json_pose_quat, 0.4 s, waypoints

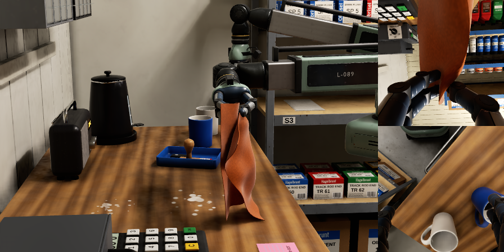R 618 126 1063, 0 0 -100, 0 100 0, 126, tips 0 -75 146, 12 74 147, -12 74 147. L 205 683 1120, -69 70 -18, -72 -69 10, 0, tips 0 9 147, 12 -8 149, -12 -5 147. Camera -524 1639 1365, 66 -72 -22, -74 -67 -1
{"right": {"position": [0.618, 0.126, 1.063], "rotation": [0.000, 0.000, 1.000, -0.001], "gripper": 0.126, "thumb": [0.000, -0.075, 0.146], "index": [0.012, 0.074, 0.147], "middle": [-0.012, 0.074, 0.147]}, "left": {"position": [0.205, 0.683, 1.120], "rotation": [0.214, -0.692, 0.332, 0.604], "gripper": 0.000, "thumb": [0.000, 0.009, 0.147], "index": [0.012, -0.008, 0.149], "middle": [-0.012, -0.005, 0.147]}}

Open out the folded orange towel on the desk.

{"left": {"position": [0.180, 0.658, 1.125], "rotation": [0.245, -0.707, 0.295, 0.594], "thumb": [0.000, -0.003, 0.141], "index": [0.012, 0.005, 0.143], "middle": [-0.012, 0.002, 0.144]}}
